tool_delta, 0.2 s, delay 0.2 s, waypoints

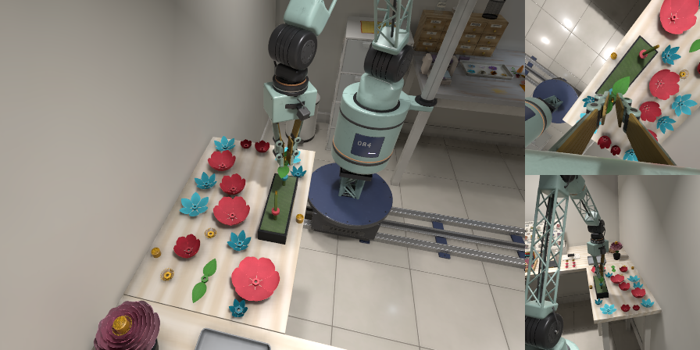R 68 619 704, 0 100 0, -95 0 -30, 17. Base. Camera 788, 0 70 71, 100 0 0

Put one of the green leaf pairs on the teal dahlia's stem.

R500500512500500501495 B500500500
